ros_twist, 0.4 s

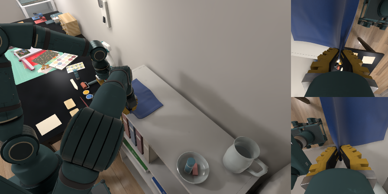R 475 84 77, 7 0 -100, 100 -2 7, 2. L 478 280 77, 7 0 -100, -100 2 -7, 2. Camera 250 -358 689, 39 55 -74, 80 -60 -2

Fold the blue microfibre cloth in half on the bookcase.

right_twist: {linear: {x: 0.165, y: -0.007, z: 0.029}, angular: {x: 0.01, y: -0.16, z: -0.02}}
right_gripper: {position: 0.003}
left_twist: {linear: {x: 0.163, y: -0.009, z: 0.031}, angular: {x: 0.00, y: -0.18, z: -0.02}}
left_gripper: {position: 0.002}
